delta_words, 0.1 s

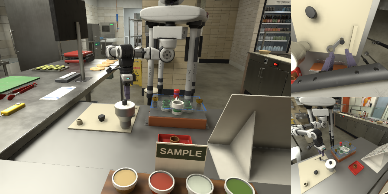R -92 323 867, 0 100 0, -23 0 97, 34. Base. Camera 418, 0 36 93, 100 -1 0

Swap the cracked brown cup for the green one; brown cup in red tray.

R left 16 down 10 away 5 ccw 22
